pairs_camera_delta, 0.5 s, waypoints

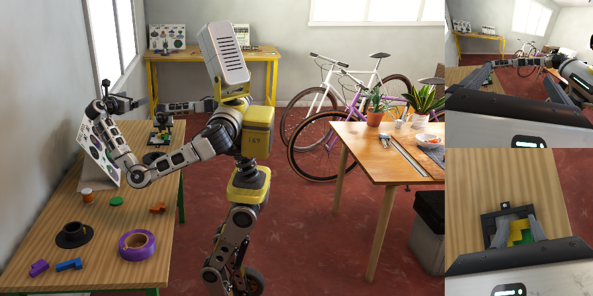R -342 -103 2213, -3 49 87, 100 -2 5, 39. L -354 -206 1505, 48 -33 81, 88 24 -42, 110. Base. Camera 951, 0 -89 -45

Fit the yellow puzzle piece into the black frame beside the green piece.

R: position x=+1 y=+8 z=+3 rotation rx=+0.0 ry=-0.1 rz=+0.0 grip=-10 | L: position x=+0 y=+0 z=+0 | base forward=+0 left=+0 turn_left=+0.0
